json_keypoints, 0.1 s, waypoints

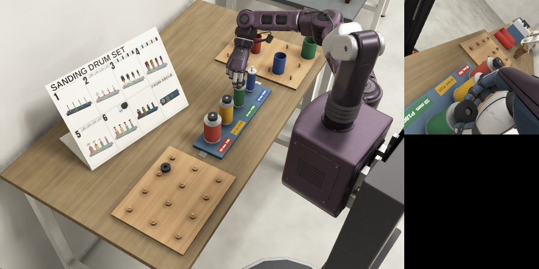R 491 -268 121, 0 0 -100, -34 94 0, 28, tips 13 19 105, 20 59 105, 5 59 105, -8 34 55, -18 33 50. Base. Camera -155 659 1107, 44 -50 -74, -75 -66 0
{"arm": {"points": [490.8, -267.6, 240.7, 498.6, -290.2, 120.6, 482.4, -245.0, 120.7], "thumb": [12.6, 18.6, 104.9], "index": [19.9, 59.4, 105.0], "middle": [5.4, 59.0, 105.3], "ring": [-8.0, 33.6, 55.2], "little": [-18.3, 33.3, 49.8]}, "base": [0.0, 0.0, 0.000]}

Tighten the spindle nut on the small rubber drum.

{"arm": {"points": [490.6, -267.6, 240.8, 495.4, -282.6, 120.7, 484.6, -252.2, 120.8], "thumb": [13.1, 29.4, 102.6], "index": [19.8, 57.1, 104.9], "middle": [5.5, 55.0, 104.0], "ring": [-8.0, 33.6, 54.7], "little": [-17.8, 33.2, 49.4]}, "base": [0.9, -0.3, -0.001]}
